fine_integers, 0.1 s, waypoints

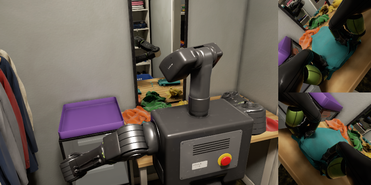R 396 -11 818, 13 5 -99, 93 34 14, 0, tips 17 42 122, 21 56 124, 4 57 124, -12 55 121, -28 57 109. L 397 109 819, 13 -5 -99, -93 33 -14, 0, tips 19 -46 121, 23 -61 126, 4 -60 126, -13 -55 122, -28 -56 110. Base. Camera -525 300 1580, 90 -18 -40, -22 -97 -6
39638,-1146,81819,17569,25013,1714,0,1704,4226,12190,2128,5648,12427,448,5677,12445,-1249,5484,12128,-2792,5676,10906,39688,10907,81869,-17616,24967,-1729,0,1865,-4627,12064,2269,-6088,12572,443,-5967,12558,-1279,-5461,12216,-2752,-5615,10963,0,0,0

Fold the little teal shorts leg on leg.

39980,-1112,83537,17484,25108,1740,0,1716,5199,11894,2025,5021,12212,447,5426,12350,-1250,5479,12129,-2792,5667,10907,40205,10919,83695,-17511,25067,-1716,0,1895,-6803,10915,2034,-4093,11760,492,-4999,12091,-1276,-5416,12205,-2756,-5608,10964,-41,1,4
